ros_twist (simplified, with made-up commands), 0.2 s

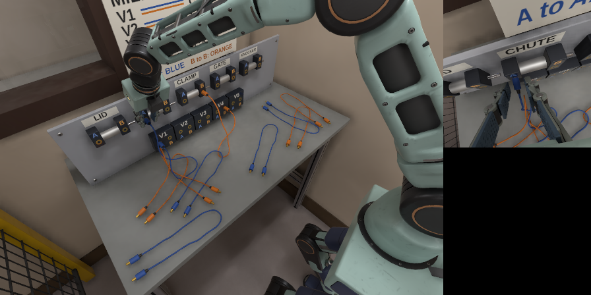R 708 130 995, 48 -8 -87, -19 -98 -1, 30. Camera 179 384 1420, 46 -51 -72, -77 -64 -4

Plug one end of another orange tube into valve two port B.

twist: {linear: {x: -0.020, y: 0.008, z: 0.004}, angular: {x: 0.00, y: 0.00, z: 0.00}}
gripper: {position: 0.030}
